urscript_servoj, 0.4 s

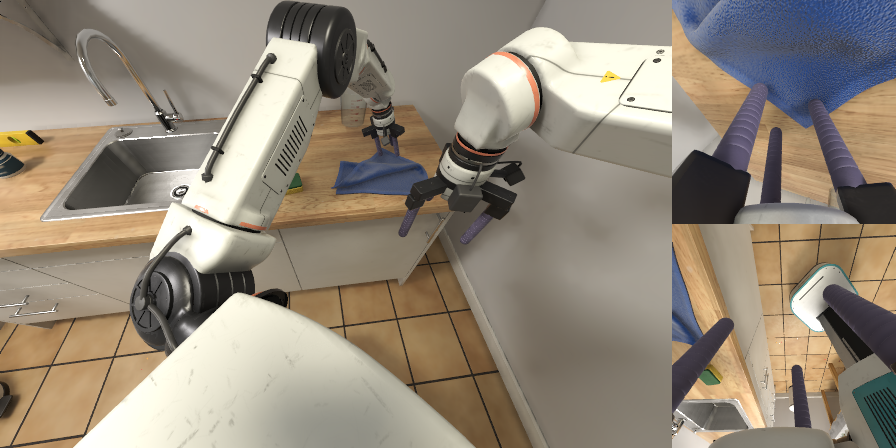R joints 127 19 79 109 94 98 -125, 432 53 1112, 0 0 -100, 0 -100 0, 116. L joints 122 10 -6 64 37 -56 -145, 800 324 934, 24 -24 -94, -67 66 -34, 57. Torso joints 727. Camera 114 45 1474, 45 35 -82, 62 -79 0
servoj([2.2189, 0.3309, 1.3821, 1.9084, 1.6412, 1.7077, -2.1891]) # right
rq_move(0) # right
servoj([2.1248, 0.1823, -0.1004, 1.1104, 0.6398, -0.9774, -2.5273]) # left
rq_move(129) # left
set_torso([0.727])

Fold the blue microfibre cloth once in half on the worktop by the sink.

servoj([2.2186, 0.3305, 1.3817, 1.9073, 1.6412, 1.7079, -2.1900]) # right
servoj([2.1165, 0.1852, -0.0981, 1.1125, 0.6366, -0.9655, -2.5336]) # left
